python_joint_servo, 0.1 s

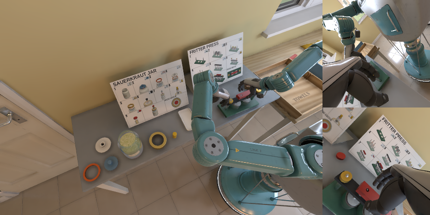R joints 114 3 -107 108 65 -84 111, 448 38 147, 1 -3 -100, 100 -5 1, 42, tips 15 18 124, 21 75 125, 4 75 125. L joints 105 63 -93 99 128 -80 -71, 432 259 193, 1 0 -100, 26 97 0, 45, tips 15 -17 125, 21 -77 125, 4 -77 126. Torso joints 295. Base. Camera 157 680 846, 50 -21 -84, -43 -90 -4
right.servo_j([1.990, 0.056, -1.867, 1.886, 1.133, -1.459, 1.941])
right.gripper.move(0.042)
right.move_thumb(0.015, 0.018, 0.124)
right.move_index(0.021, 0.075, 0.125)
right.move_middle(0.004, 0.075, 0.125)
left.servo_j([1.827, 1.098, -1.615, 1.727, 2.239, -1.393, -1.248])
left.gripper.move(0.045)
left.move_thumb(0.015, -0.017, 0.125)
left.move_index(0.021, -0.077, 0.125)
left.move_middle(0.004, -0.077, 0.126)
torso.move(0.295)
base.move(0.000, 0.000, 0.000)

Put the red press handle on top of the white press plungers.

right.servo_j([2.051, 0.125, -1.820, 1.984, 1.191, -1.495, 1.940])
right.gripper.move(0.060)
right.move_thumb(0.015, 0.007, 0.124)
right.move_index(0.021, 0.086, 0.125)
right.move_middle(0.004, 0.086, 0.125)
left.servo_j([1.829, 1.097, -1.615, 1.728, 2.239, -1.393, -1.245])
left.gripper.move(0.046)
left.move_thumb(0.015, -0.016, 0.125)
